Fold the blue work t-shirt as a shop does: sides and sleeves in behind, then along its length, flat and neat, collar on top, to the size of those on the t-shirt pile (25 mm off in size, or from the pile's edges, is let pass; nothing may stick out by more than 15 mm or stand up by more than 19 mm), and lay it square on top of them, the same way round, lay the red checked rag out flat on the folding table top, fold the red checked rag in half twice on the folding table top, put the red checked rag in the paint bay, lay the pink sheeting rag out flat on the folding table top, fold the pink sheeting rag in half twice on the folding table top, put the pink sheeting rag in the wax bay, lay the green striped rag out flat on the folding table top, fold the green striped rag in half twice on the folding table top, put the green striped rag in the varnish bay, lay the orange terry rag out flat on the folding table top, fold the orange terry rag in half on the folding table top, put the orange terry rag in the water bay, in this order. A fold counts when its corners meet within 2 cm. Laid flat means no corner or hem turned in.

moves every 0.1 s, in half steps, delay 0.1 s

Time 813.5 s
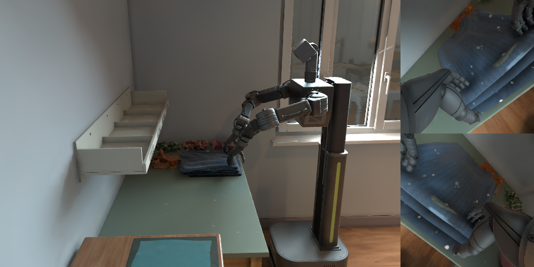C518 R548700770521598500402521498062t513503604i518576604m503577605r489576602l477577591e589631838 L549700724520598500598480501062t513497605i518424605m503421605r490424602l477422591e579617658

Rm500497500
Ri500498501m500496501 Lm500505500
Rr501500499 Lm500504500
Li500502500
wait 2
Ri500499501r499500501 Lm501502500
hold
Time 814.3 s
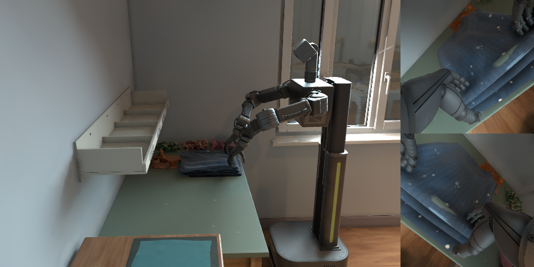C518 R548700770521598500402521498060t513503604i518575606m503576605r489576603l477577591e589632838 L550700724521598500598479501060t513497605i518424605m503425605r490424602l477422591e579617658

Lm500501500
R504502500 Li499501499
Ri500499500
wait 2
Ri500499499 Lm500500499
Lm500500499
Li500501501m500499500r499501499
Rm500498500 Li500501501m500500501
Lm500500501
L503502499
Lr500499501
Lr501499501
hold
Ri500500501 Lm500499501
